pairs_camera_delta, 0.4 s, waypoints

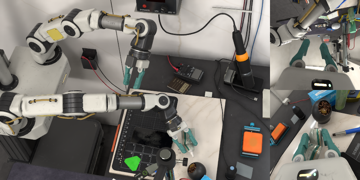R 200 209 1588, 55 83 -3, -83 54 -13, 34. L -11 -24 1473, -23 94 23, 77 32 -54, 29. Camera 1493, -8 -57 -82

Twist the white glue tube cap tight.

R: position x=+17 y=+26 z=+19 rotation rx=+0.0 ry=+0.1 rz=-0.5 grip=-34 | L: position x=-1 y=-8 z=-11 rotation rx=+0.3 ry=+0.0 rz=+0.4
